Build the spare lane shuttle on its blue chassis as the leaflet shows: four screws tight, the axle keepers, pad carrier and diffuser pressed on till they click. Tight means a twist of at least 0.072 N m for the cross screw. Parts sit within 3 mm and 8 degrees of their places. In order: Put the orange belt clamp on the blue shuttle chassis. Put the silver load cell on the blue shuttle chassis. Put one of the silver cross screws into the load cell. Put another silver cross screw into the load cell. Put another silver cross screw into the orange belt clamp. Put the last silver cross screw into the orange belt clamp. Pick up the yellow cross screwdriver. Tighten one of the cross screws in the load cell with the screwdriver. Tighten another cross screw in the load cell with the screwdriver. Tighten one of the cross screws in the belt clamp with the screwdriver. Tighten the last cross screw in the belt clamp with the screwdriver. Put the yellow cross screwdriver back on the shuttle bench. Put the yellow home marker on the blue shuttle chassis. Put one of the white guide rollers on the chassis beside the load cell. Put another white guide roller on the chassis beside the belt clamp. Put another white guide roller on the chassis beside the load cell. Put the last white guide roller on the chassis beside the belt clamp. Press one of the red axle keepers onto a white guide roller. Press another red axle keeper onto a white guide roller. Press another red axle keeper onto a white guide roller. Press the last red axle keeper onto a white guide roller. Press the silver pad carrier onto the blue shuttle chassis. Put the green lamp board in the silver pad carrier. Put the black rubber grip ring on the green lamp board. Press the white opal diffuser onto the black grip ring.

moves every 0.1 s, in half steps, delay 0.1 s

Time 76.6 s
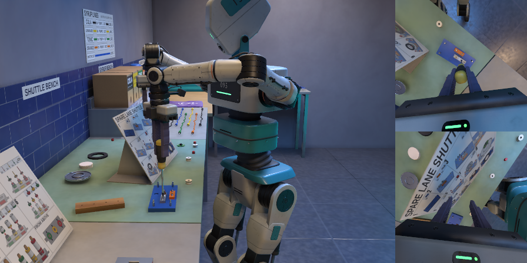C514 R453581635500600499596500528054e446518710 L468596556500600500560500420029e538523530

L503506500502610501500
L503504500502608501500
L501504498500608500500
L500504500500608500500
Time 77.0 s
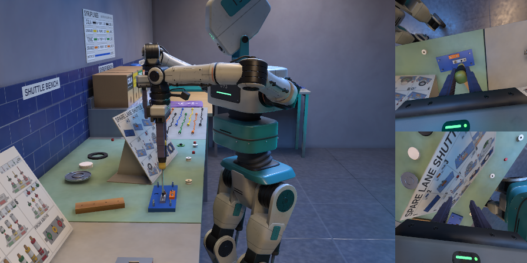C514 R453581635500600499596500528054e446518710 L468596556500600500483500401029e538526528

L501504498500608500500
L501504498503608500500e502512494
L501504498503608500500
L501504498500608500500
